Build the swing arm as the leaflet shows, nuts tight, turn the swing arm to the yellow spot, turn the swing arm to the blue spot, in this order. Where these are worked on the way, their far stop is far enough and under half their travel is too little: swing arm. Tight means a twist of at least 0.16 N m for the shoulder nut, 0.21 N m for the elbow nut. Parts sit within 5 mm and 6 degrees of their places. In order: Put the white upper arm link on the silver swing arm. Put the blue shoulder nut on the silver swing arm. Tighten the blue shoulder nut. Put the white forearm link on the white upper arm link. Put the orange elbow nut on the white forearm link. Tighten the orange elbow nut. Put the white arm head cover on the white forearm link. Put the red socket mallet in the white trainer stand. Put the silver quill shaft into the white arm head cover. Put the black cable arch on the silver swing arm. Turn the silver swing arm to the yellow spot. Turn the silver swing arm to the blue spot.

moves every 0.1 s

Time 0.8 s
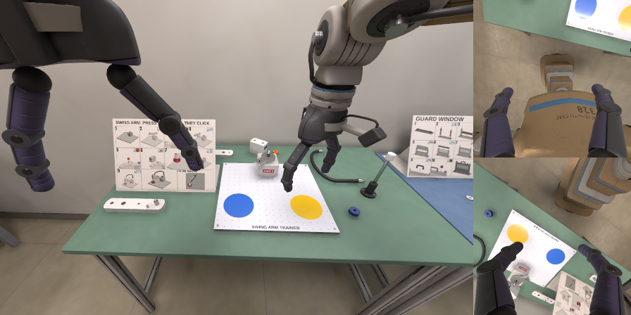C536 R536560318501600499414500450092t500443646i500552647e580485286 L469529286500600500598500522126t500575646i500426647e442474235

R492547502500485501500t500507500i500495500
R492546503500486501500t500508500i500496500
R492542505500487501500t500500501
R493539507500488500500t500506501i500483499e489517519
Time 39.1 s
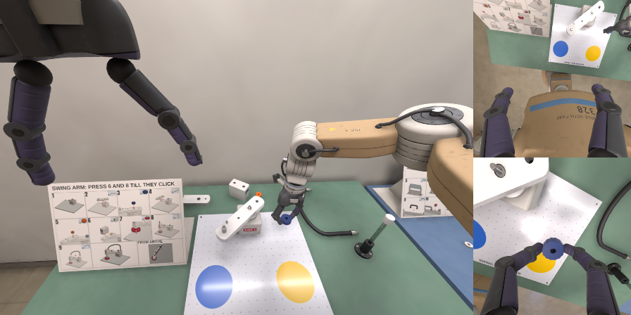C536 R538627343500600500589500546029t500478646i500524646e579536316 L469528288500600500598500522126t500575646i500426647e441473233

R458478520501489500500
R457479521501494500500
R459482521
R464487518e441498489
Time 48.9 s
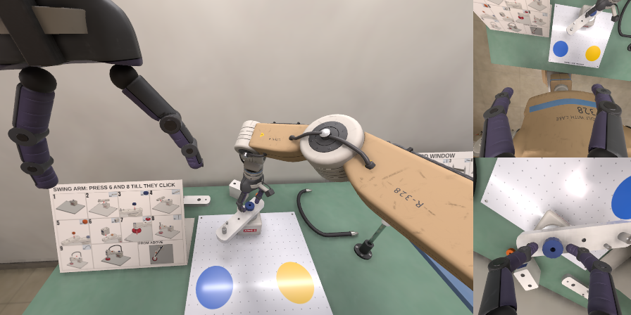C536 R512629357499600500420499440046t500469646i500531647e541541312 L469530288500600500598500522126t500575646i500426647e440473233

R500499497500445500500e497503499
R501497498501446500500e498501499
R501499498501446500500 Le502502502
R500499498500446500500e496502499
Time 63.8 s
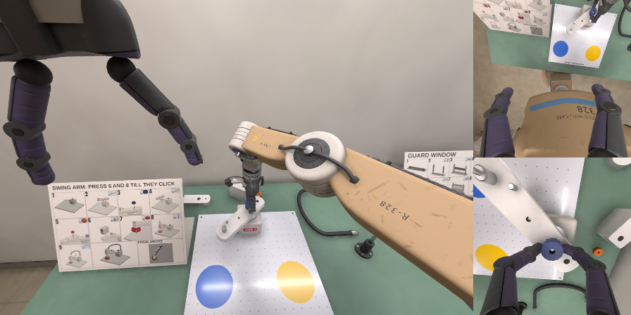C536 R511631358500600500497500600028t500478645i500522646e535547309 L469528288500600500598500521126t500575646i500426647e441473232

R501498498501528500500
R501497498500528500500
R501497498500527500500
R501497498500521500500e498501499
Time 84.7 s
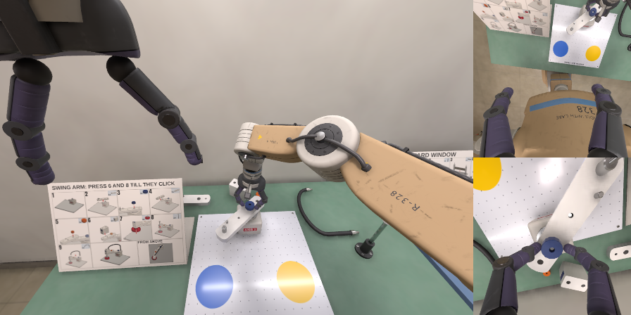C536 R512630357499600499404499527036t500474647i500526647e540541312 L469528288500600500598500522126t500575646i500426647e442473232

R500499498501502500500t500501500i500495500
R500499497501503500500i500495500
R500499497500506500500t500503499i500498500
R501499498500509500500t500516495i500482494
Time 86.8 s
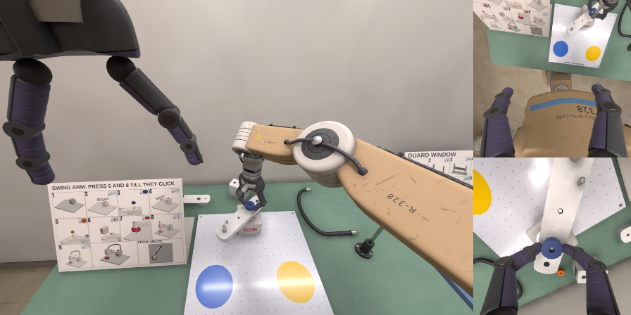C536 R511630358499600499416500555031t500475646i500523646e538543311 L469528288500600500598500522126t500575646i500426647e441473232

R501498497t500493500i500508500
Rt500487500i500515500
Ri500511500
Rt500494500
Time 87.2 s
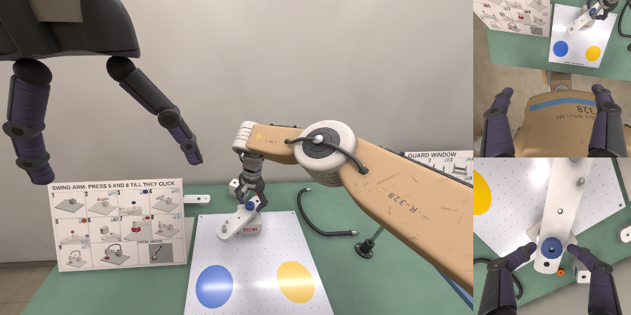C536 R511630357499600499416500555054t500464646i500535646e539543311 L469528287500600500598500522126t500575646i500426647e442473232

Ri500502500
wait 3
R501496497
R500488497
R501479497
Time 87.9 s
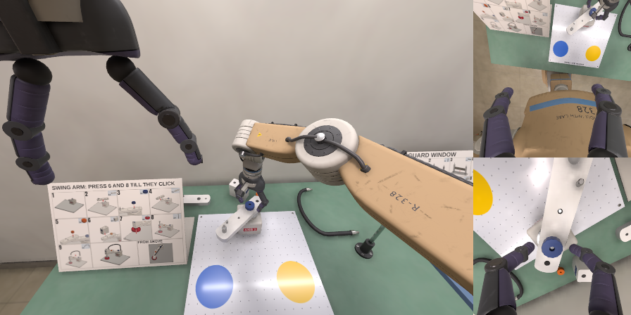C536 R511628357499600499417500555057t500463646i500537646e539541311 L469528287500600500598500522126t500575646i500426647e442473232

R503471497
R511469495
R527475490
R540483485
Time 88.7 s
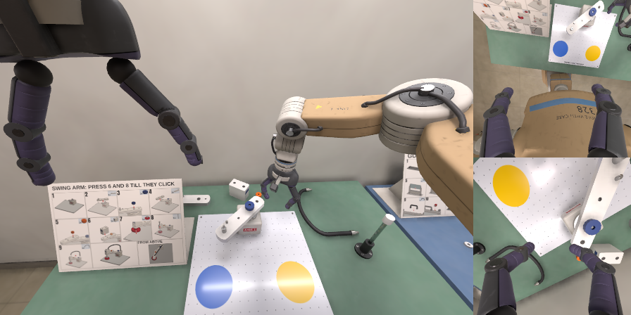C536 R536616349499600500416499555057t500463646i500537646e574527315 L469529288500600500598500522126t500575646i500426647e441473233

R551503487
R551503490
R550503492
R551502494e534500486
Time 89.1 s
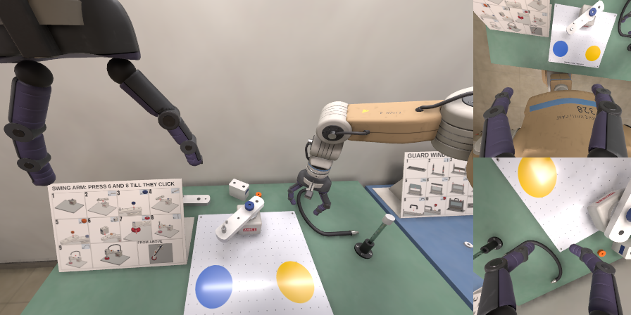C536 R555618346499600500416499555057t500463646i500537646e594528310 L469529288500600500598500522126t500575646i500426647e441473233

R551501497
R548498500
R545495503
R540492504
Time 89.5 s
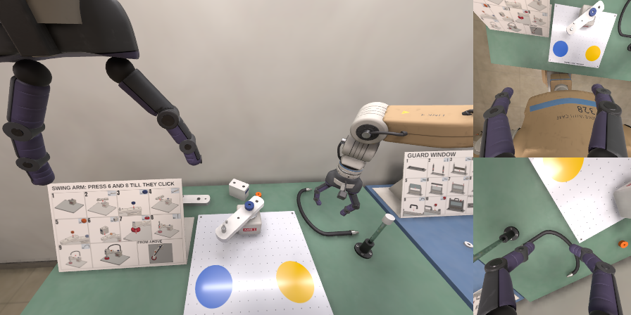C536 R579618346499600499416499555057t500463646i500537646e606528304 L469528288500600500598500522126t500575646i500426647e440473233

R535490504
R528490504
R522491504
R514494503
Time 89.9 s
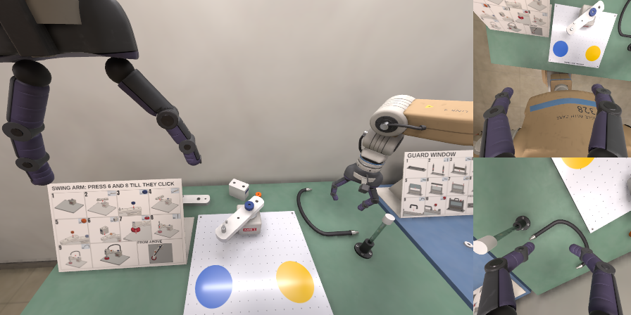C536 R592615348499600499416499555057t500463646i500537646e610528301 L469528288500600500598500522126t500575646i500426647e440473233

R507497501
R501498499
hold
hold
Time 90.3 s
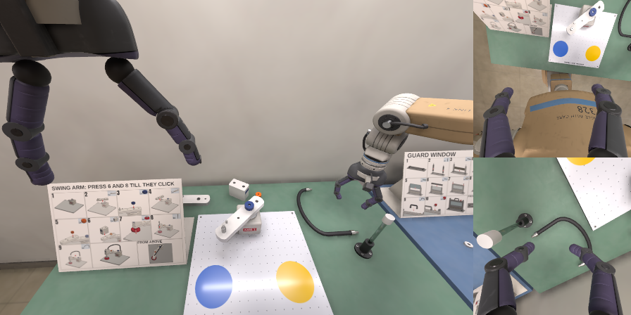C536 R594614349499600499416500555057t500463646i500537646e610528300 L469528288500600500598500522126t500575646i500426647e440473233

hold
hold
R498498499
hold
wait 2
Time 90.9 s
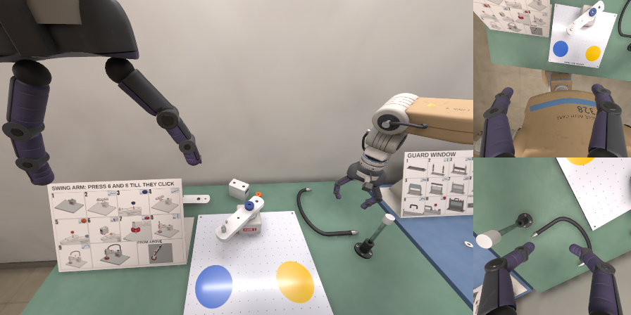C536 R594614349499600499416500555057t500463646i500537646e610528301 L469528288500600500598500522126t500575646i500426647e440473233

B500501502
B499504512
B498508527
R497497498 B497513542
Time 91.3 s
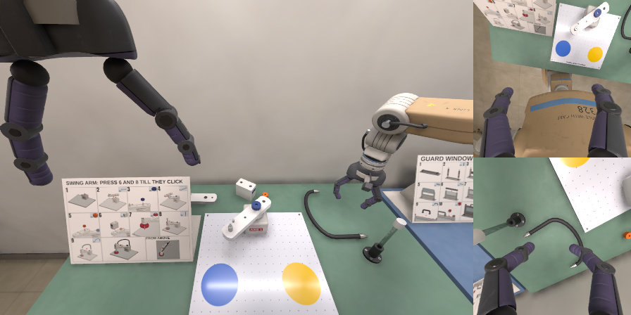C536 R594614349499600499416500555057t500463646i500537646e611528299 L468528288499600500598500522126t500575646i500426647e440473233

B495517554
B494521565
B494522569
B494522570
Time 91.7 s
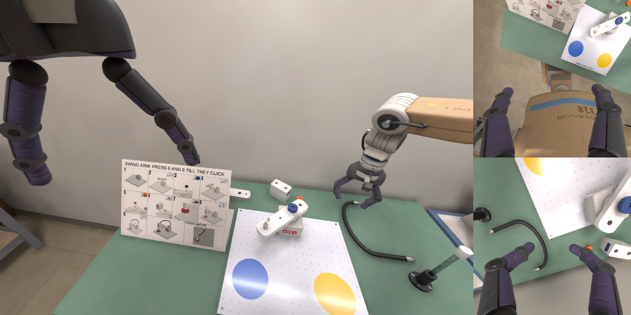C536 R594614349499600499416500555057t500463646i500537646e613527298 L468528287500600500598500522126t500575646i500426647e442473234

B494522569
B495520563
B496516551
B497512537
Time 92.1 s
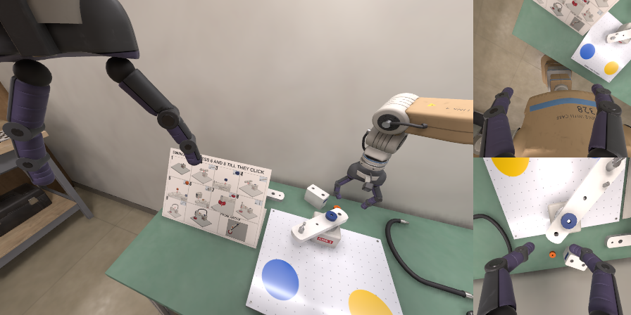C536 R595614349499600499416500555057t500463646i500537646e613528299 L469528288500600500598500522126t500575646i500426647e442473234

B498507522
B500503510
B504502514
B508502528
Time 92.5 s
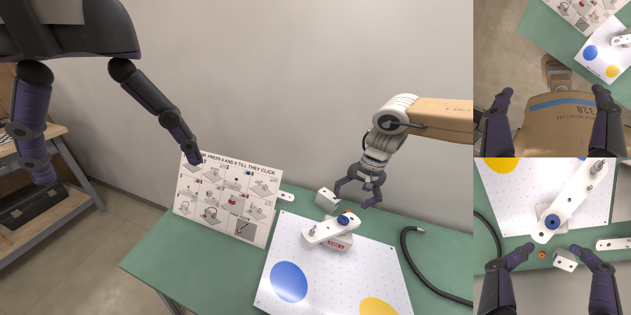C536 R594614349499600499417499555057t500463646i500537646e610528300 L469528288499600500598501521126t500575646i500426647e440473234

B513504543
B516505554
B519506564
R499498498 B520507568
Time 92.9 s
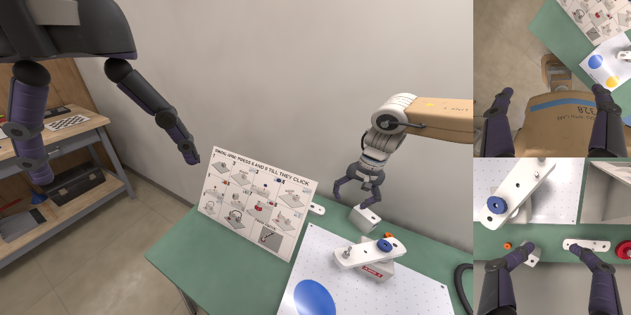C536 R594614349499600499416500555057t500463646i500537646e612528297 L468528288500600500598500522126t500575646i500426647e441473233

B520507570
B519507567
B517506560
B515505549
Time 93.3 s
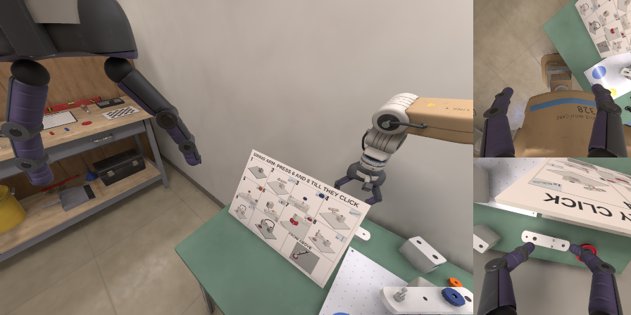C536 R594614348499600499416500555057t500463646i500537646e612527297 L469528287500600500598500522126t500575646i500426647e441473232

B510503534
B505502518
hold
hold
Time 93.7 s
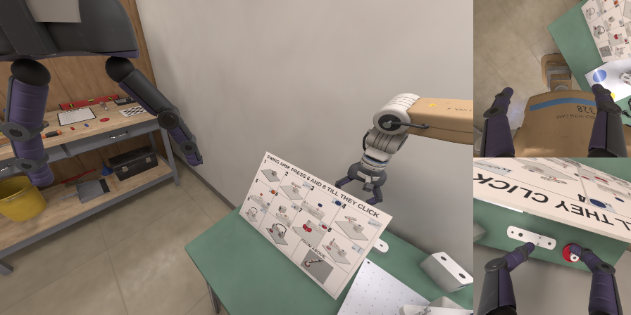C536 R594614348499600499416500555057t500463646i500537646e610528300 L469528287500600500598500521126t500575646i500426647e441473232

hold
hold
hold
hold
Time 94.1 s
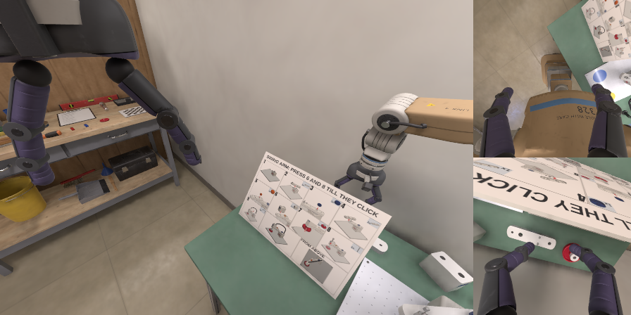C536 R594614349499600499416500555057t500463646i500537646e610528301 L469528288500600500598500522126t500575646i500426647e440473233

hold
hold
hold
R500498498t500499500i500501500
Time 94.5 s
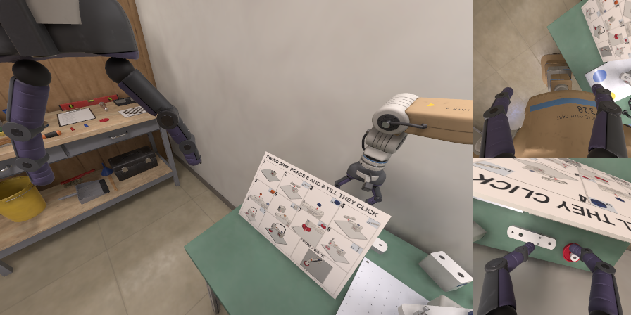C536 R594614349499600499416500555057t500463646i500537646e610528301 L469528288500600500598500522126t500575646i500426647e440473233

R502498493500497500500t500492500i500508500
R507498486500494500500
R513498479500489500500i500507500
R519499475500483500500
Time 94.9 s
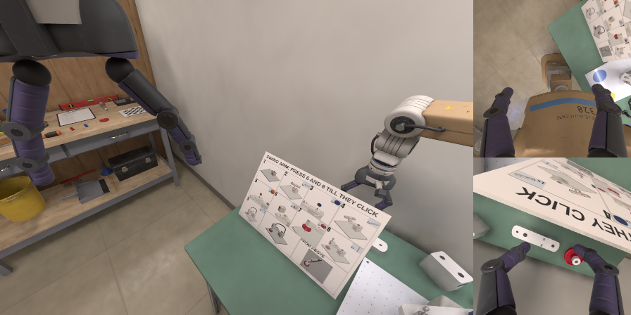C536 R599614342499600499410500544072t500455646i500544646e615528296 L469528288500600500598500522126t500575646i500426647e440473233

R526501474500473500500
R531505477500463500500
R531514490500457500500
R528523504501454499500
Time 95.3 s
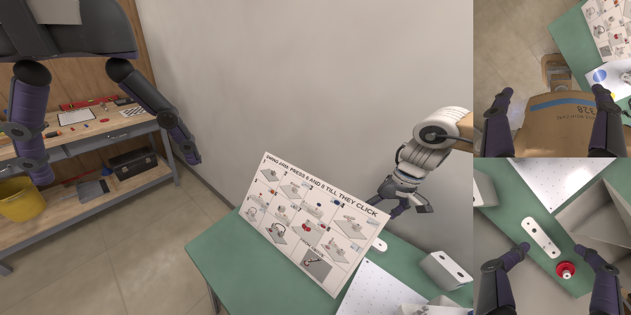C536 R612619337499600499401499490073t500455646i500545646e623531288 L469528288500600500598500522126t500575646i500426647e440473233

R520531516501457499500e491516515
R512534522501463499500e483522523
R506534522501471499500
R503530520501479499500e478525522
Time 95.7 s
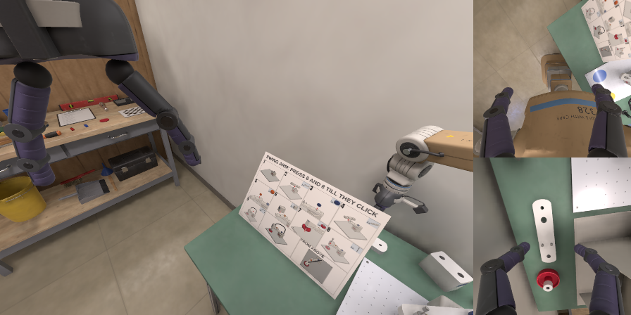C536 R617634345500600499418499443073t500455646i500545646e618538296 L468529288500600500598500522126t500575646i500426647e440473233

R501525516501486500500
R499522511501492500500
R498517508
R499512504
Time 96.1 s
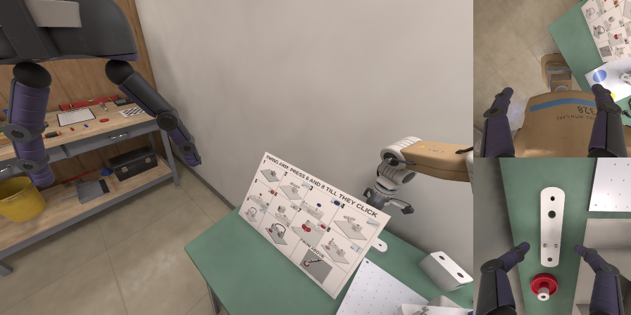C536 R617643350500600499424499435073t500455646i500545646e610547302 L469529288500600500598500522126t500575646i500426647e440473233

R499505501
hold
hold
hold
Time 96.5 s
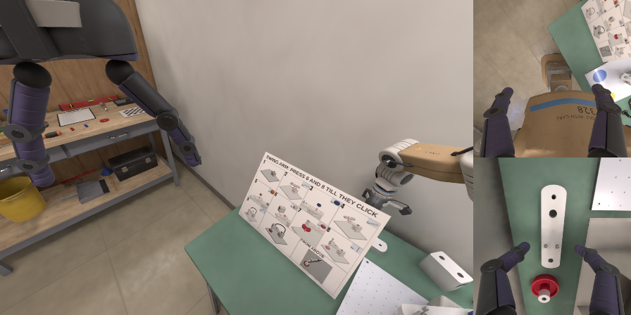C536 R618644351500600500424500435073t500455646i500545646e609548303 L469529288500600500598500522126t500575646i500426647e440473233

R500507498
R501516498
R501521498
R500523498
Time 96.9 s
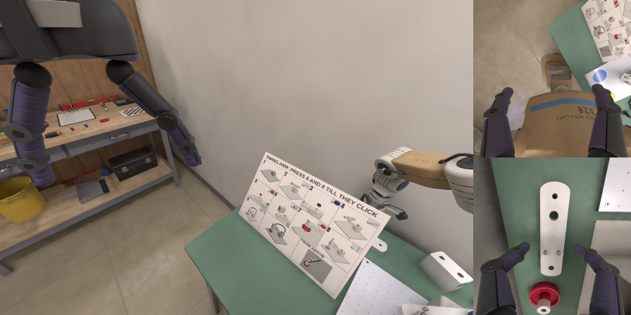C536 R618652351500600499424499435073t500455646i500545646e607553304 L469529288500600500598500522126t500575646i500426647e440473233

R501521497
R500515498
R499511498
R499507498
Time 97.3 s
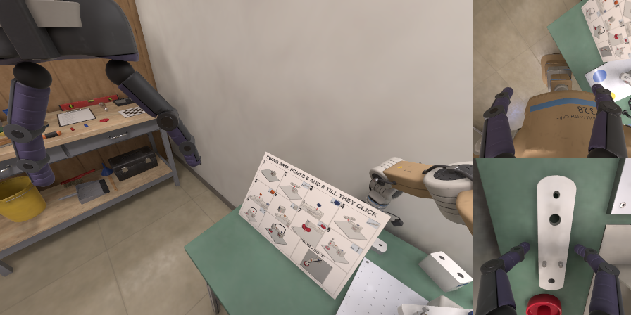C536 R618660351500600499424499435073t500455646i500545646e603559305 L469529288500600500598500522126t500575646i500426647e440473233

R499503498
hold
hold
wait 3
R499497497
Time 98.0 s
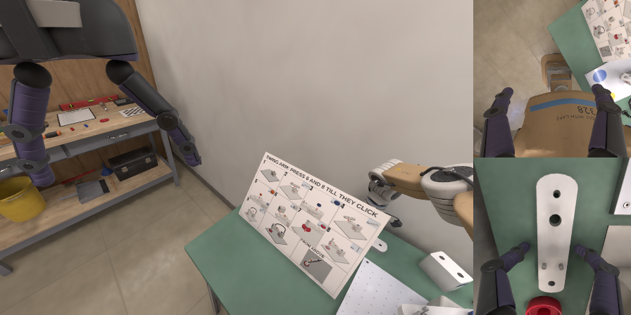C536 R619660351500600500424500435073t500455646i500545646e602560305 L469529288500600500598500522126t500575646i500426647e440473233

hold
hold
hold
R498497498t500505500i500495500
hold
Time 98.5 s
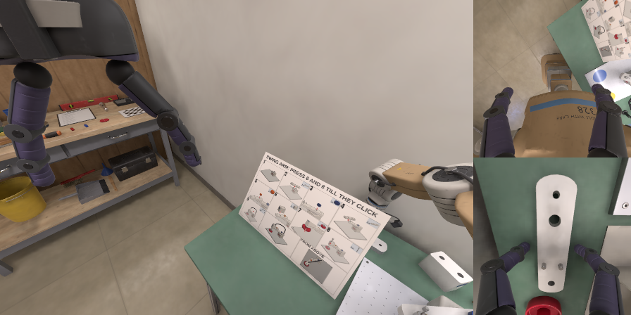C536 R618660351500600500424500435072t500456646i500544646e603560305 L469529288500600500598500522126t500575646i500426647e440473233

R498498497t500505500i500495500
R497498497t500505500i500495500
Rt500505500i500495500
R498498498t500505500i500495500
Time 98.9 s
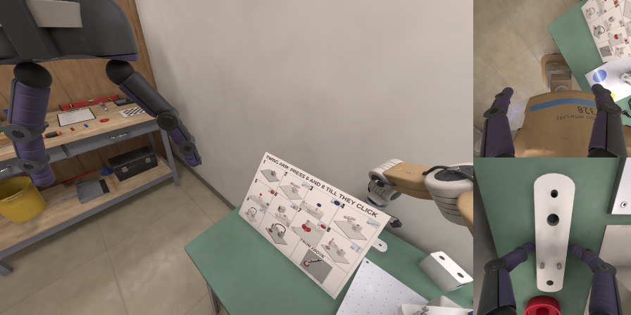C536 R618660350500600500424500435059t500462646i500538646e603560305 L469529288500600500598500522126t500575646i500426647e440473233

Rt500505500i500495500
Rt500505500i500495500
R499498497t500505500i500495500
Rt500500499i500495500
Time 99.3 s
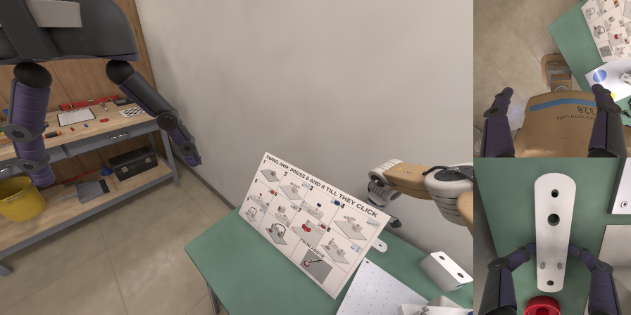C536 R618660350500600500424500435048t500468646i500533647e603560305 L469529288500600500598500522126t500575646i500426647e440473233

Rt500499500i500495500
Rt500510498i500488498
R499496498t500520495i500476493
R499489498t500528491i500467487
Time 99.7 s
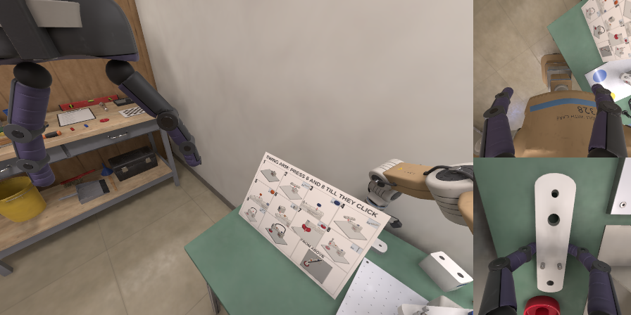C536 R618660350500600500424500435045t500469646i500530647e604559304 L469529288500600500598500522126t500575646i500426647e440473233

R499480499t500526491i500466486
R498471499500498500500t500526491i500464486
R494463499500494500500
R486460498500487500500
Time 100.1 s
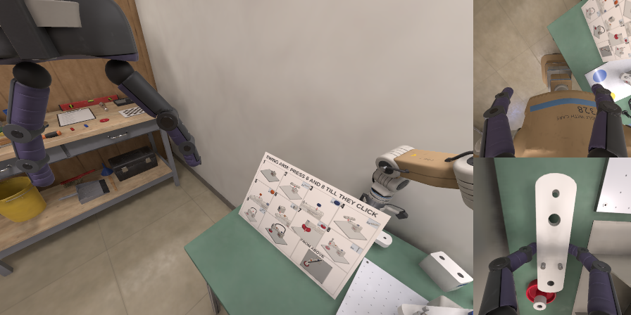C536 R616647351500600500428500430043t500470646i500530647e609551303 L469529288500600500598500522126t500575646i500426647e440473233

R479460497499482500500
R478465495499484500500
R480469493500489500500
R485475492500493500500
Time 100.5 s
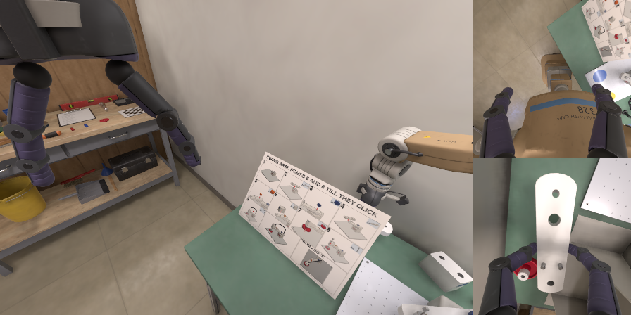C536 R608634349501600501444501417043t500470646i500530647e613541300 L469529288500600500598500522126t500575646i500426647e440473233

R491481493499496501500
R495489496499498501500
hold
hold
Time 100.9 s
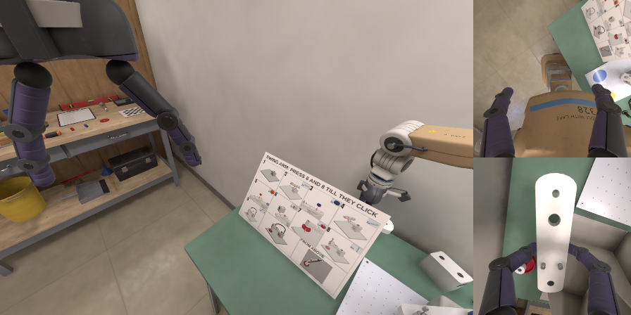C536 R606630348500600500447500415043t500470646i500530647e614539299 L469529288500600500598500522126t500575646i500426647e440473233

hold
hold
hold
B498499500
B491495500
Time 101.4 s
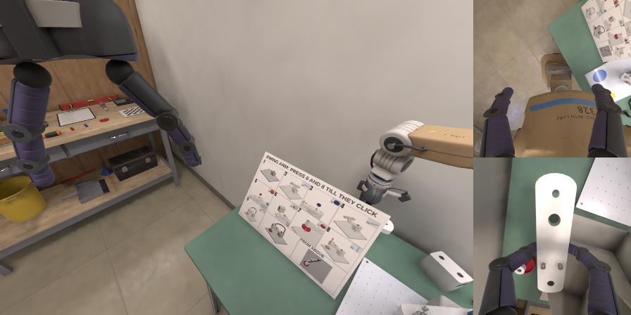C536 R607630348500600500446500416043t500470646i500530647e614539299 L469529288500600500598500522126t500575646i500426647e440473233

B482489500
R501497496 B473483500
B464478500
B458476500
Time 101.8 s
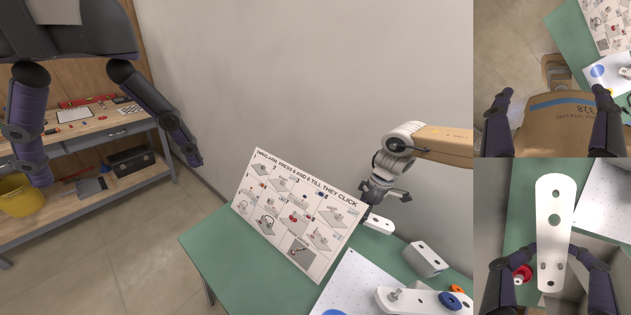C536 R607630348499600500446500416043t500470646i500530647e613539300 L469529287500600500598500522126t500575646i500426647e439473234

B453473500
B452471500
B453471500
B454473500
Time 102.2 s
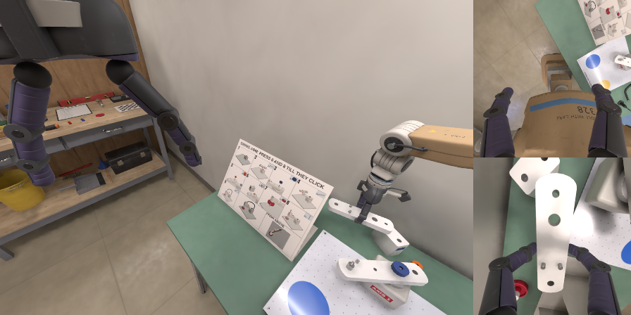C536 R606630348499600500446500416043t500470646i500530647e612539301 L469529288500600500598500522126t500575646i500426647e438473235

B459475500
B465479500
B474484500
B483490500
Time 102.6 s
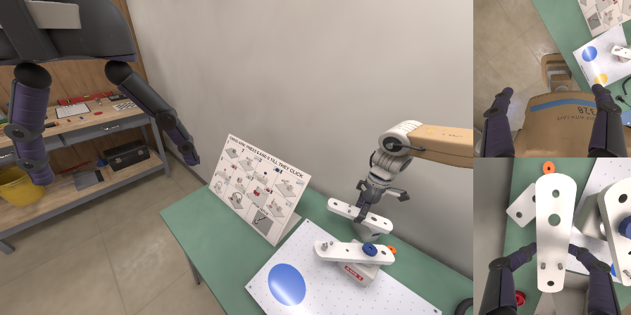C536 R606630349499600500446500416043t500470646i500530647e613539301 L468529288499600500598500522126t500575646i500426647e439473234

B493496500
hold
hold
hold
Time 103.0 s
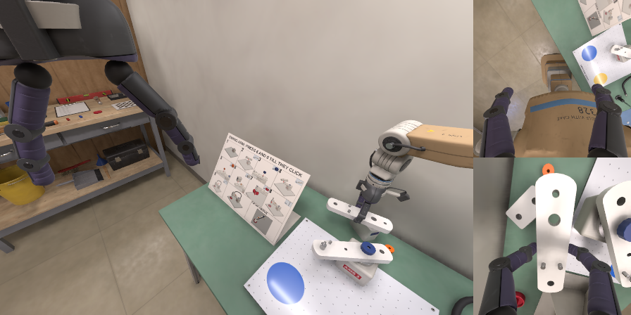C536 R606630348500600500446500416043t500470646i500530647e614539299 L468529288500600500598500522126t500575646i500426647e440473233

hold
hold
hold
hold
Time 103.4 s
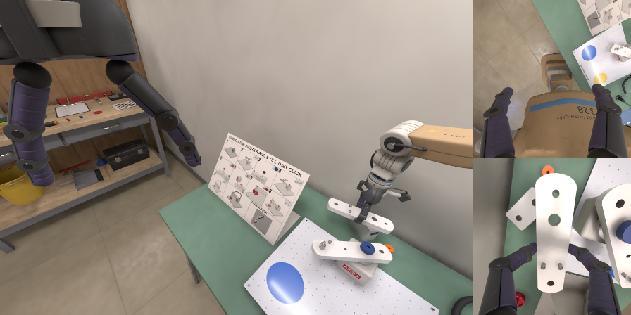C536 R606630348500600500446500416043t500470646i500530647e614539299 L469529288500600500598500522126t500575646i500426647e440473233

R493494494
R486490489500499500500
R479487484500495500500
R471485481500491500500
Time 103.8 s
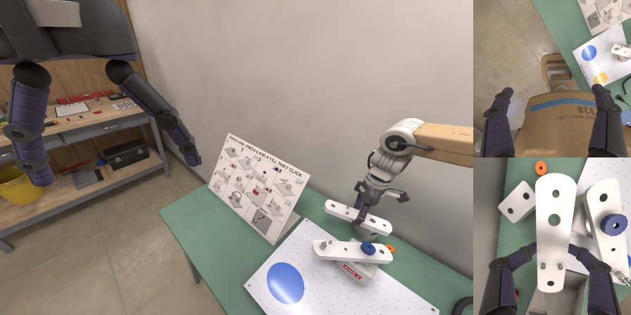C536 R601627344500600500449500414043t500470646i500530647e616537297 L469529288500600500598500522126t500575646i500426647e440473233

R464482478500486500500
R460480475500481500500
R459481474499476500500e494484503 L499499498
R461484474499474500500
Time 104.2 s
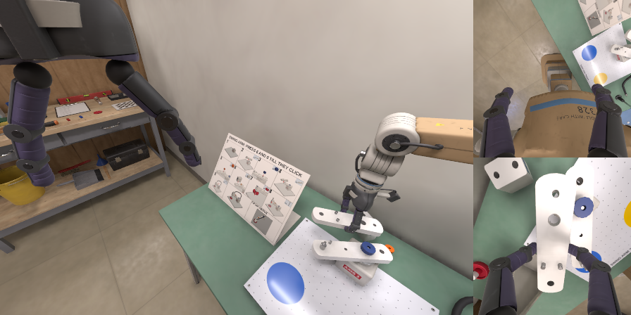C536 R583620334500600501478501402043t500470646i500530647e616533296 L469529288500600500598500522126t500575646i500426647e440473233

R460484473499472500500
R458483473499471500500e484483509
R459484473499473500500e480478510
R461485472499476500500
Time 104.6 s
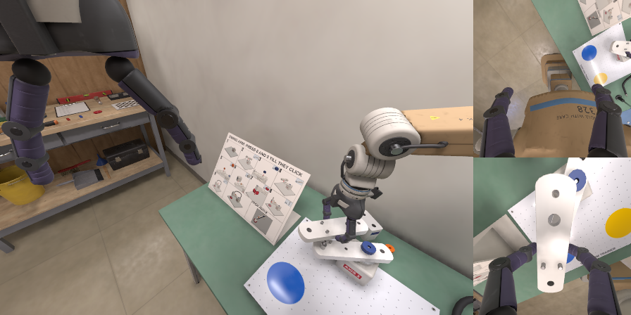C536 R566613323501600501518501402043t500470646i500530647e610525300 L469528288500600500598500521126t500575646i500426647e441473233

R465490475499479500500
R470496479499481500500
R479504486499486501500
R488510493499491501500
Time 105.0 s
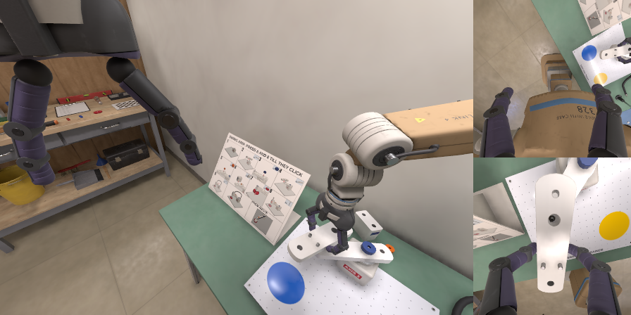C536 R556614316501600500542500409043t500470646i500530647e603522304 L469528288500600500598500522126t500575646i500426647e441473233

R493512497500495500500t500525492i500464485
R496511498500498500500
R497508498
R498505498
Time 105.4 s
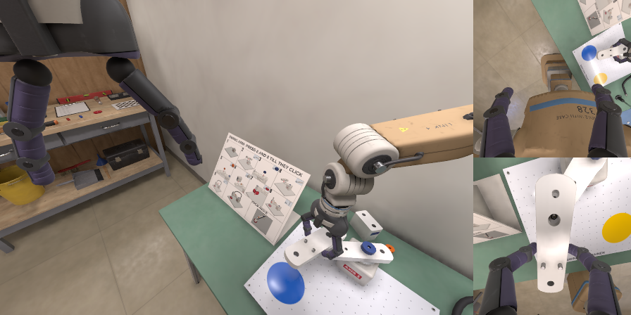C536 R554619316501600500545500411043t500470646i500530646e600525306 L469528288500600500598500522126t500575646i500426647e441473233

hold
R499499499
hold
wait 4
R500499499
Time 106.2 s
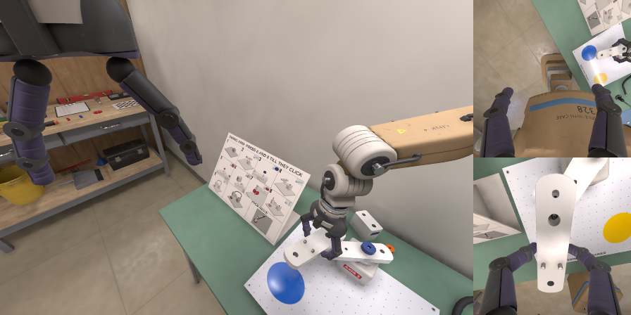C536 R554619316501600500545500410043t500470646i500530646e600526307 L469528288500600500598500522126t500575646i500426647e441473233

hold
hold
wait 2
R499500498
R500502499500501499500
